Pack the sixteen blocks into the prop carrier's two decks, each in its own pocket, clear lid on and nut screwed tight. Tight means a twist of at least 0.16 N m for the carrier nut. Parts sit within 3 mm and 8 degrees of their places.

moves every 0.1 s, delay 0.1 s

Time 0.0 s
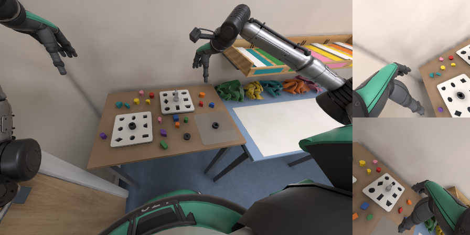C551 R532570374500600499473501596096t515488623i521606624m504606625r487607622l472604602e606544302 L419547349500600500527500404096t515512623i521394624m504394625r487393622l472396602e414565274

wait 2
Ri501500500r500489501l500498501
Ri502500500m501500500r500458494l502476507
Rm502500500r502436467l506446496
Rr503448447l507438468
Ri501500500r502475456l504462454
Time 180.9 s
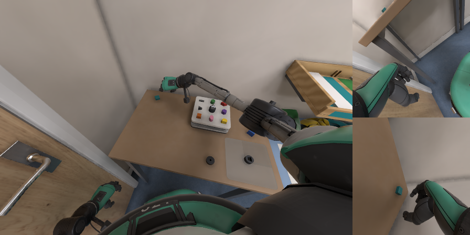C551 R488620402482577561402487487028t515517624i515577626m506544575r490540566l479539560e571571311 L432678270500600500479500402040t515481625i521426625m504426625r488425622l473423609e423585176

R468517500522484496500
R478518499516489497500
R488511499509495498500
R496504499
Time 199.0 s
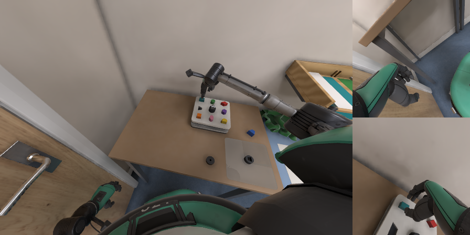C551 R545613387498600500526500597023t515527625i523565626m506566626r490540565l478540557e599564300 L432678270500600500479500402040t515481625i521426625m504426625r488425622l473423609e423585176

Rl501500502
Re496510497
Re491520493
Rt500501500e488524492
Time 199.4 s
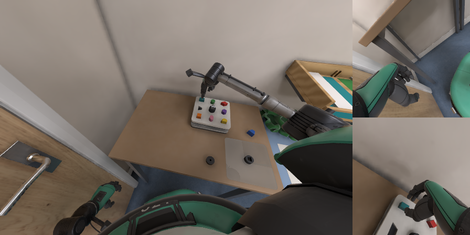C551 R545612387498600500526500597023t515527625i523565626m506566626r490540566l479539559e598566300 L432678270500600500479500402040t515481625i521426625m504426625r488425622l473423609e423585176

Re486525491
R499500500e484526491
Re482525491
R500500500501500499500e479524490
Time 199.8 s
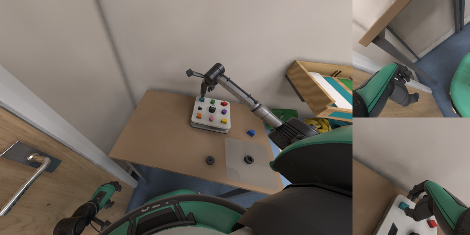C551 R545612387498600500526500597022t515528625i523565626m506566626r490540566l479540559e592576296 L432678270500600500479500402040t515481625i521426625m504426625r488425622l473423609e423585176

Re483518492
hold
hold
hold
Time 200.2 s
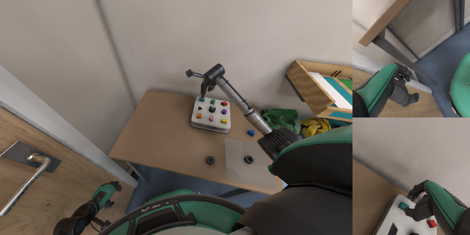C551 R545613387498600501526500597022t515528625i523565626m506566626r490540566l479540559e586584293 L432678270500600500479500402040t515481625i521426625m504426625r488425622l473423609e423585176

R508489494499503500500t500497500i500503500m500503500
R517478486499505500500t500494500i500506500m500506500
R529479476499509500500
R539486468499512500500
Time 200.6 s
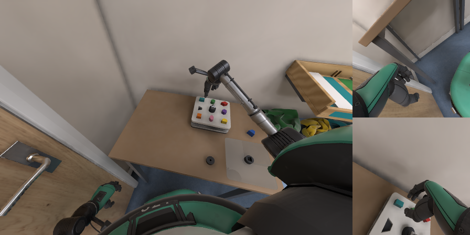C551 R550607383498600500531500595030t515524625i523569626m506570626r490540566l479540559e589583292 L432678270500600500479500402040t515481625i521426625m504426625r488425622l473423609e423585175

R545493464499513500500
R546498463499513500500
R545502463499514500500
R545505463499514499500
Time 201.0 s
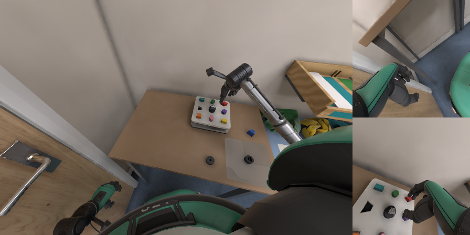C551 R569605367498600500549501587034t515522625i523571626m506572626r490540566l479540559e601582280 L432678270500600500479500402040t515481625i521426625m504426625r488425622l473423609e423585176

R544508464499514499500
R544510464499513499500
R544513464499513499500
R544516464499513499500
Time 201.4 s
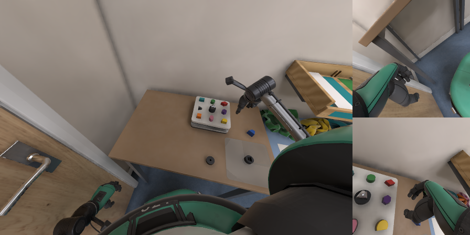C551 R588608352499600500565501576034t515522625i523571626m506572626r490540566l479540559e610582262 L432678270500600500479500402040t515481625i521426625m504426625r488425622l473423609e423585176

R542521466499513500500
R538525469499512500500
R526526478499508499500
R514524488500505499500
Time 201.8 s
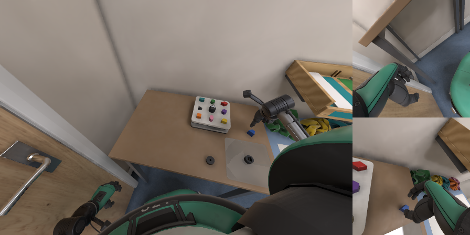C551 R605618338498600499578502563034t515522625i523571626m506572626r490540566l479540559e609584243 L432678270500600500479500402040t515481625i521426625m504426625r488425622l473423609e423585176

R506516495
hold
R500501500
hold
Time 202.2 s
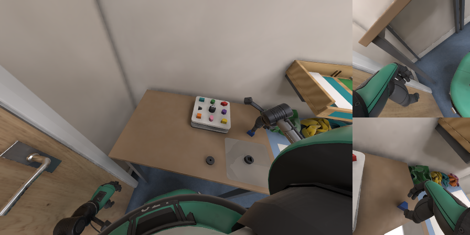C551 R607623336499600499580501560034t515522625i523571626m506572626r490540566l479540559e607585238 L432678270500600500479500402040t515481625i521426625m504426625r488425622l473423609e423585176

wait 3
R500505500e502498500
R501510500
R501514500
R501515500500501500500
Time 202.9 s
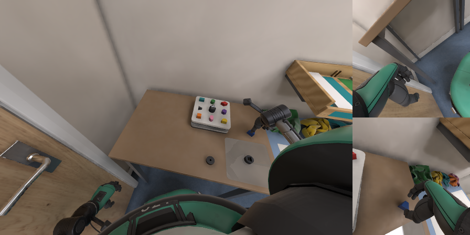C551 R607625336499600499580501560034t515522625i523571626m506572626r490540566l479540559e607584238 L432678270500600500479500402040t515481625i521426625m504426625r488425622l473423609e423585176

R500512500
R500509500
hold
R500502500
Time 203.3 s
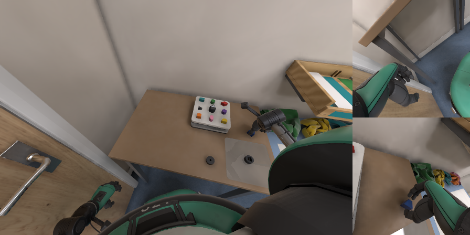C551 R607631336499600499580501560034t515522625i523571626m506572626r490540566l479540559e606585237 L432678270500600500479500402040t515481625i521426625m504426625r488425622l473423609e423585176

hold
hold
hold
Rt500507500i500494500m500493500
R500499500500501500500i500489500m500489500
